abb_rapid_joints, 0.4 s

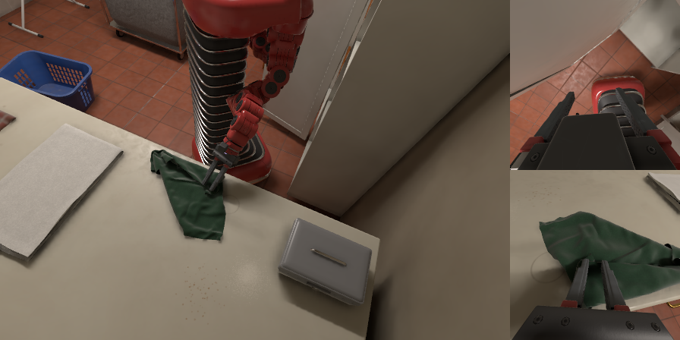R joints 114 13 29 28 35 -35 -142, -338 -599 927, -64 -38 -66, -51 86 0, 24. L joints -6 4 -34 36 -88 -38 -50, 407 169 697, 0 0 -100, 0 -100 0, 80. Torso joints 567. Camera -451 -1032 1750, 29 45 -84, 92 -38 12
T_ROB_R: MoveAbsJ [114.4,13.0,29.5,27.8,34.6,-34.8,-141.8], vmax, fine, tool0;
T_ROB_R: g_MoveTo 23.7;
T_ROB_L: MoveAbsJ [-5.8,4.4,-34.1,35.9,-88.1,-38.4,-49.8], vmax, fine, tool0;
T_ROB_L: g_MoveTo 80.0;
Set_torso [566.6];

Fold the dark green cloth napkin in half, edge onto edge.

T_ROB_R: MoveAbsJ [114.3,12.6,29.5,27.7,34.3,-34.4,-141.4], vmax, fine, tool0;
